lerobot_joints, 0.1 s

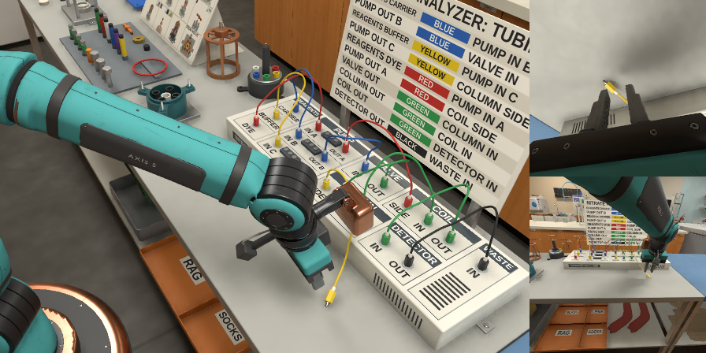R joints 49 3 107 12 58 -42, 520 -467 70, 27 -5 -96, 20 98 1, 26. Camera 105 -848 769, 48 59 -65, 78 -63 0
{"j1.pos": 48.9, "j2.pos": 2.5, "j3.pos": 107.5, "j4.pos": 11.9, "j5.pos": 57.6, "j6.pos": -42.4, "grip.pos": 23}

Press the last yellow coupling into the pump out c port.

{"j1.pos": 49.0, "j2.pos": 4.7, "j3.pos": 104.8, "j4.pos": 11.7, "j5.pos": 60.9, "j6.pos": -50.6, "grip.pos": 23}
